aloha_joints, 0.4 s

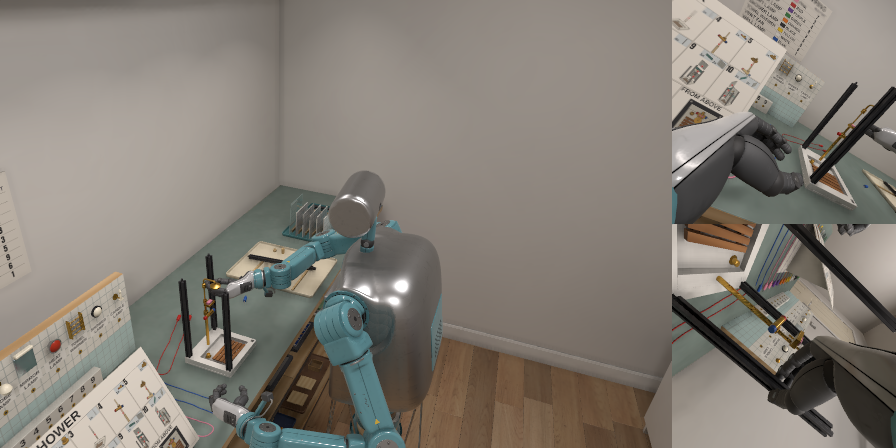R joints 70 26 -82 113 -20 -50 -7, 583 22 213, 100 -5 -5, 5 100 -2, 10, tips 16 33 124, 22 58 126, 4 58 125. L joints -28 14 38 126 101 -53 11, 348 303 111, 36 -89 -26, -93 -38 0, 31, tips 15 -23 125, 21 -70 125, 4 -70 125. Torso joints 253. Base. Camera -190 1142 1125, 28 -85 -46, -94 -34 6
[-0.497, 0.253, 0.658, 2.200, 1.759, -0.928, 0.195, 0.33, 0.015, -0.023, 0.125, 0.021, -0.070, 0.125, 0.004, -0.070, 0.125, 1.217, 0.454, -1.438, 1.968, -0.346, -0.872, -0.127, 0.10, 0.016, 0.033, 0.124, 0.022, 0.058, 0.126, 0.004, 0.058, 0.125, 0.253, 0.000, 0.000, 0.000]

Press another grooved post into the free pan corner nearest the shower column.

[-0.497, 0.252, 0.658, 2.200, 1.759, -0.929, 0.194, 0.32, 0.016, -0.023, 0.125, 0.021, -0.070, 0.125, 0.004, -0.069, 0.125, 1.208, 0.459, -1.433, 1.969, -0.358, -0.865, -0.118, 0.00, 0.019, 0.056, 0.115, 0.020, 0.043, 0.120, 0.004, 0.052, 0.123, 0.253, 0.000, 0.000, 0.000]
